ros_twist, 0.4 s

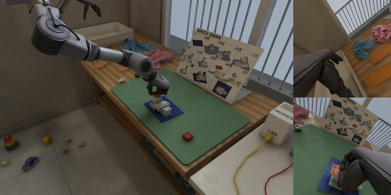R 357 -571 84, -4 14 -99, 98 -20 -6, 0, tips 16 34 107, 21 50 108, 5 43 72, -11 40 64, -27 38 58. L 414 280 262, 0 0 -100, -100 0 0, 96, tips 15 12 123, 26 -105 124, 5 -106 125, -16 -106 122, -40 -102 103. Base. Camera -115 -1169 631, 46 66 -60, 82 -57 -1

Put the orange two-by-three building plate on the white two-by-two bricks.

right_twist: {linear: {x: 0.000, y: 0.000, z: 0.011}, angular: {x: 0.00, y: 0.00, z: 0.00}}
right_gripper: {position: 0.000}
right_thumb: {thumb_x: 0.001, thumb_y: 0.005, thumb_z: 0.001}
right_index: {index_x: 0.000, index_y: -0.006, index_z: 0.000}
right_middle: {middle_x: 0.000, middle_y: 0.000, middle_z: -0.011}
right_ring: {ring_x: 0.000, ring_y: 0.000, ring_z: -0.007}
right_little: {little_x: 0.000, little_y: 0.000, little_z: -0.004}
left_twist: {linear: {x: 0.000, y: 0.000, z: 0.000}, angular: {x: 0.00, y: 0.00, z: 0.00}}
left_gripper: {position: 0.096}
left_thumb: {thumb_x: 0.000, thumb_y: 0.000, thumb_z: 0.000}
left_index: {index_x: 0.000, index_y: 0.000, index_z: 0.000}
left_middle: {middle_x: 0.000, middle_y: 0.000, middle_z: 0.000}
left_ring: {ring_x: 0.000, ring_y: 0.000, ring_z: 0.000}
left_little: {little_x: 0.000, little_y: 0.000, little_z: 0.000}
cmd_vel: {linear: {x: 0.000, y: 0.000}, angular: {z: 0.000}}
